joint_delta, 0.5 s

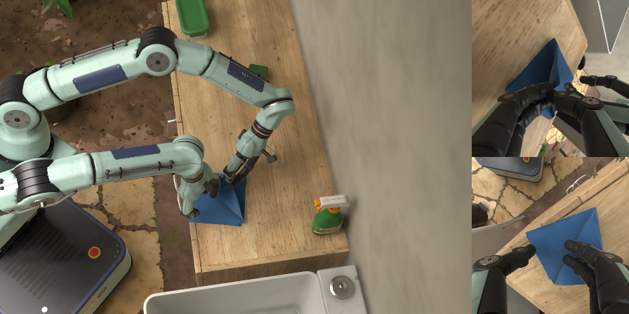R joints -51 86 -2 38 -38 79 -61, 545 366 879, 11 3 -99, -11 99 2, 50, tips 0 -38 176, 15 34 178, -15 34 178. L joints 41 52 7 63 -24 99 18, 569 471 884, -10 -63 -77, -6 -76 64, 0, tips 0 3 172, 15 -5 175, -15 -7 177. Torso joints 527. Camera 1002 -119 2509, -25 36 -90, 81 59 1

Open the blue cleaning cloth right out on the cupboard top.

R497516499508506461537502t500501500i500502500m500502500 L500500500500500500501500t500482489i500515492m500519491
